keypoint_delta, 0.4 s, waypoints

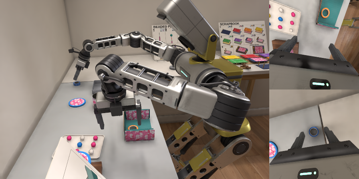R -374 461 1146, -46 89 -3, -8 -1 100, 68. L -55 381 527, 6 98 21, 100 -7 5, 110. Base. Camera 1321, -1 44 90, 100 3 0

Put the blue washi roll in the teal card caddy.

R502540496500501500501501500 L500500500 B500500500
